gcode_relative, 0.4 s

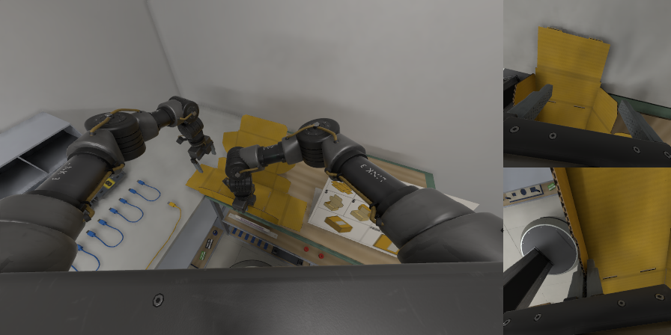R 406 16 63, -3 -6 -100, 91 -41 0, 3. L 626 203 108, -5 -10 -99, 91 -41 0, 110. Base. Head -1 54. Camera 123 -3 754, 58 -1 -81, -2 -100 0

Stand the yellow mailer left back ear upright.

T1 G91 G1 X0.0 Y0.0 Z0.0 A0.0 B0.0 C0.0 S0.0
T2 G91 G1 X18.6 Y-5.6 Z-37.2
